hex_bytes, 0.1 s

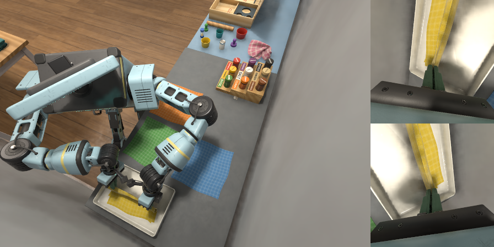R -364 850 113, -20 89 -41, -37 -46 -81, 2. L -188 849 31, -20 89 -42, 38 46 80, 2. Base. Camera 927, -4 89 45, 100 4 0

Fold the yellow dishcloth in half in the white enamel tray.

8037A98157F1801810FFF807852818800800800FFF800800800
